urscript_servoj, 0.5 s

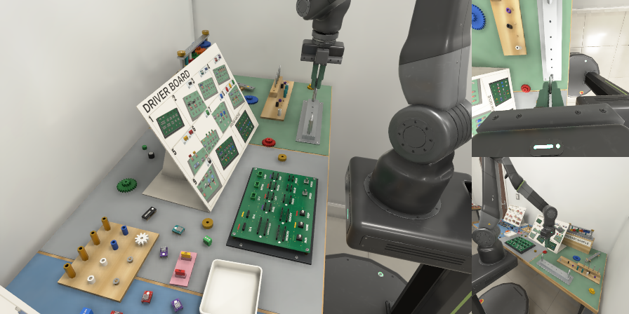R joints 41 21 106 0 52 46, 292 -290 976, 0 0 -100, -100 -5 0, 5. Torso joints 460. Camera 305 602 1372, 20 -76 -62, -97 -26 1
servoj([0.7201, 0.3726, 1.8559, -0.0002, 0.9088, 0.8016])
rq_move(244)
set_torso([0.460])

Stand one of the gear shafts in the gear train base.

servoj([0.7125, 0.3635, 1.8901, 0.0014, 0.8859, 0.8549])
rq_move(255)
